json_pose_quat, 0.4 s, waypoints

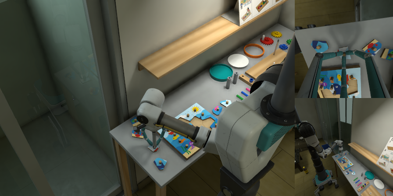R 450 -27 23, 0 0 -100, 80 -60 0, 9, tips 0 -9 200, 11 6 199, -9 6 200. Base. Camera -224 515 1262, 54 -41 -73, -64 -77 -4
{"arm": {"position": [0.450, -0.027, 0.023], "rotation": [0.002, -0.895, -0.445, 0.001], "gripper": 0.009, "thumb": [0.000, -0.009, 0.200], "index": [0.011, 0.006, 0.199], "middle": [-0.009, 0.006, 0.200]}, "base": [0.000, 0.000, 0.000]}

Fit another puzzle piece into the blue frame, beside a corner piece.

{"arm": {"position": [0.453, -0.040, 0.063], "rotation": [0.000, -0.897, -0.441, 0.000], "gripper": 0.000, "thumb": [0.000, 0.002, 0.195], "index": [-0.004, -0.002, 0.193], "middle": [0.005, -0.003, 0.194]}}
